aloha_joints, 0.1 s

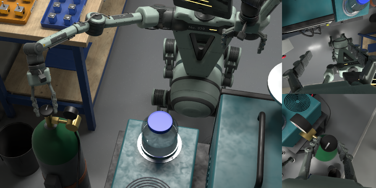R joints -60 133 70 24 -57 84 -46, 718 -551 1033, 55 24 -80, 40 -92 0, 54. L joints 164 15 -139 60 -24 115 -152, 454 158 1234, 0 0 -100, 0 -100 0, 116. Torso joints 235. Camera 1672 39 2500, -59 -13 -79, -19 98 -2
[2.865, 0.260, -2.422, 1.053, -0.415, 2.007, -2.652, 1.00, -1.049, 2.328, 1.224, 0.421, -0.996, 1.460, -0.796, 0.47, 0.235]

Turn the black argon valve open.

[2.864, 0.259, -2.422, 1.052, -0.415, 2.007, -2.652, 1.00, -1.056, 2.340, 1.228, 0.393, -0.989, 1.473, -0.819, 0.62, 0.235]
